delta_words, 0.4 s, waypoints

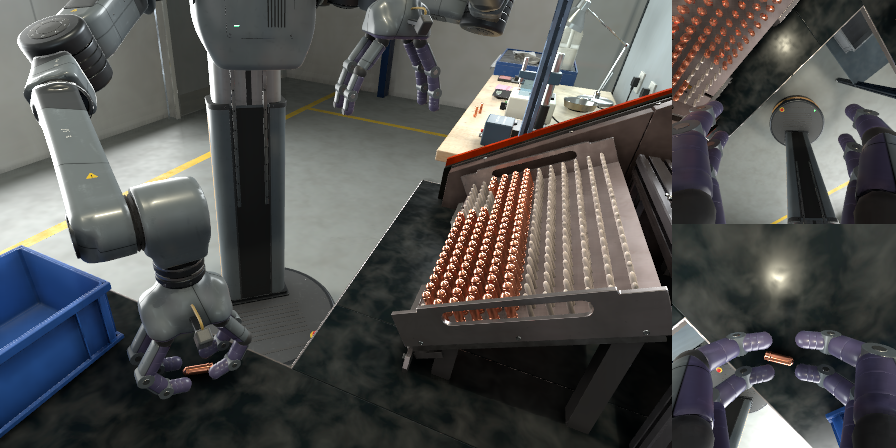R -170 522 423, 1 100 -3, -84 0 -55, 25, tips 22 -22 156, 22 22 156, -22 23 156, -22 -22 156. L 110 206 796, 0 100 0, -94 0 -35, 151, tips 22 88 176, 22 -88 176, -22 -88 176, -22 88 176. Camera 546, 3 51 86, 100 -7 0

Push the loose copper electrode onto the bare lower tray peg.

R left 7 up 1 near 2 cw 18 open 1t500499500i500500500m500500500r500500500 L right 0
